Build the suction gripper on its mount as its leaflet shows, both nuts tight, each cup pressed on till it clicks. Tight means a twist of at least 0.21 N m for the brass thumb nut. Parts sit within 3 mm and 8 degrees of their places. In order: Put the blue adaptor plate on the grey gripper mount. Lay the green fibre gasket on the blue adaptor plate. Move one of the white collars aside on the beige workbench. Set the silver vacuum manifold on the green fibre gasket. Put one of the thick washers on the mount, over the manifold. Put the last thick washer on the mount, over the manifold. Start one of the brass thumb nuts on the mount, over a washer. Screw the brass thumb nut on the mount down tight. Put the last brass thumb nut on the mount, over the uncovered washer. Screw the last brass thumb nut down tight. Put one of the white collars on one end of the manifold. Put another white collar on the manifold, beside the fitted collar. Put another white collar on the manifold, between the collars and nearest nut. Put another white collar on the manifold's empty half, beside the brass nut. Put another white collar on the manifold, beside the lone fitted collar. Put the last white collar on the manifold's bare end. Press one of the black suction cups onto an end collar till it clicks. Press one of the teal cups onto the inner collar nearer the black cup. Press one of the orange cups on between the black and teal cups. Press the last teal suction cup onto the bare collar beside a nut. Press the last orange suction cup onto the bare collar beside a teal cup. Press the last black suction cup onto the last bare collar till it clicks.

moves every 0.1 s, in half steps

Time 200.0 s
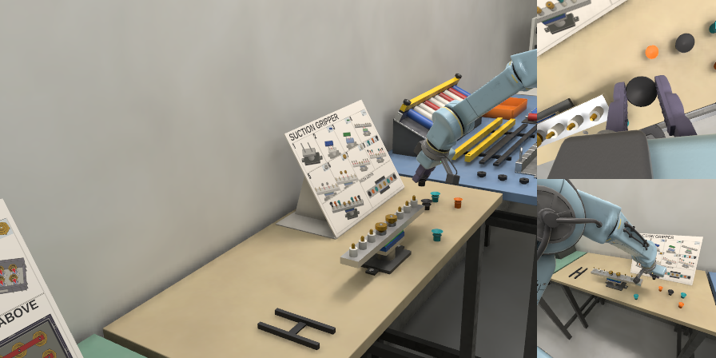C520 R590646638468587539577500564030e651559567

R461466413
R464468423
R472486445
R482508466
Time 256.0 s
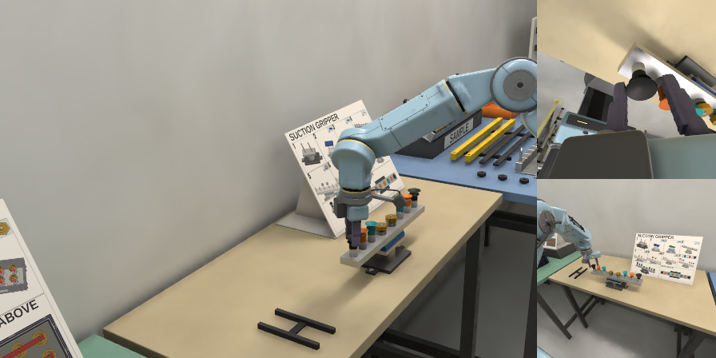C520 R541649554500600500484500599040e614565542

hold
R500500500
R500502497
R500496494500500500525
R502480496
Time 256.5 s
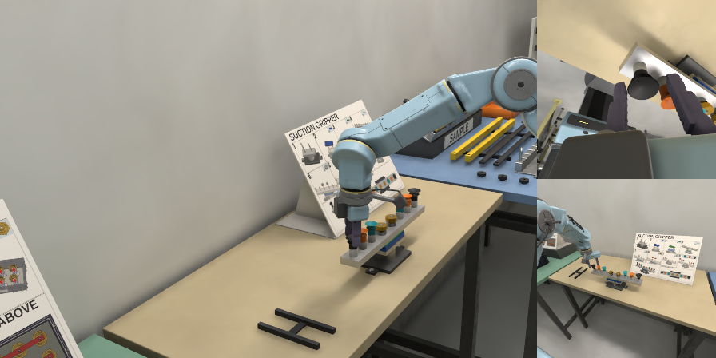C520 R541648554500600500484500599047e614564541

R511464501499502498500
R532454513499510498500
R549448521500516500500
R562440527502520499500
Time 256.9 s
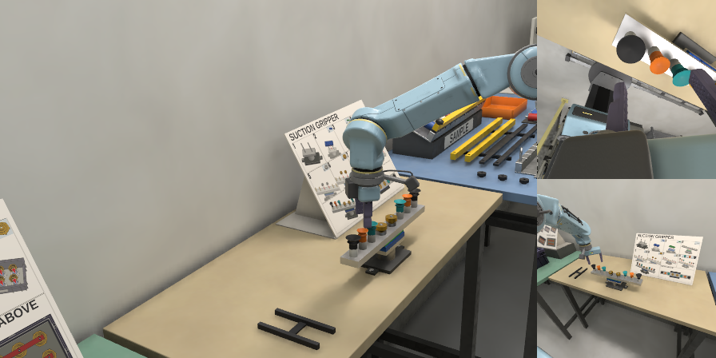C520 R547640556500600500490500600065e621559540

R567436530500522497500
R570430530499524498500
R568432529499522498500
R564440527500520497500
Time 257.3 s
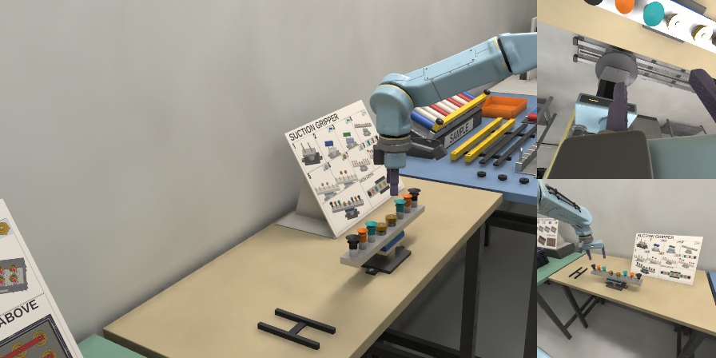C520 R564623563501600500509500600065e635550536

R553454523500518497500
R538464518500512500500
R523478512500508500500
R509492505
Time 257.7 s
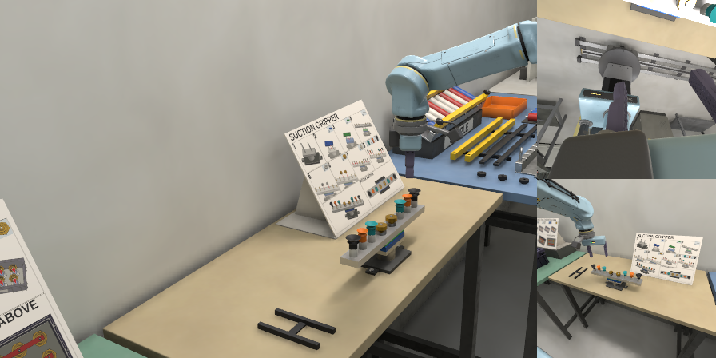C520 R571617566501600500518500598065e642546534

hold
hold
R500500500
hold
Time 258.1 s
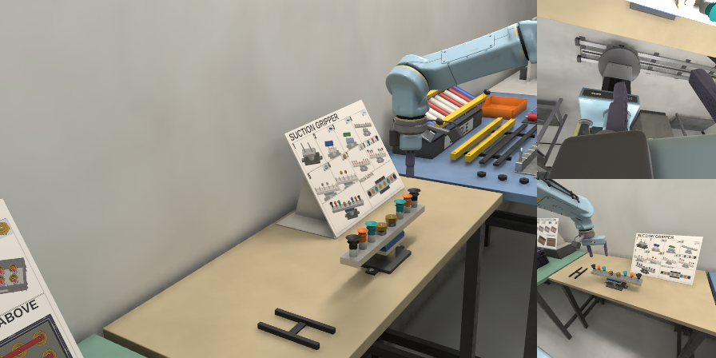C520 R571616567502600500518500598065e642546534

hold
hold
hold
hold
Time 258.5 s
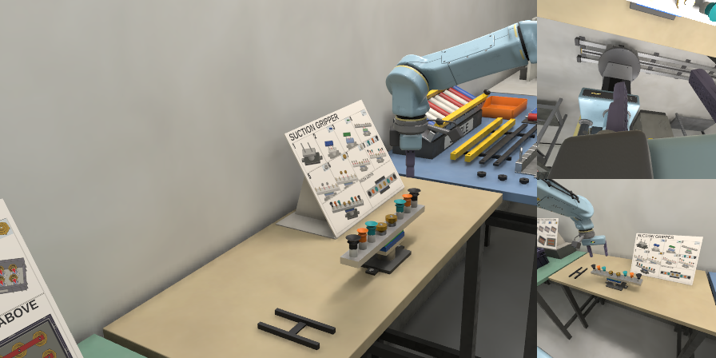C520 R571616567502600500518500598065e642546534

done
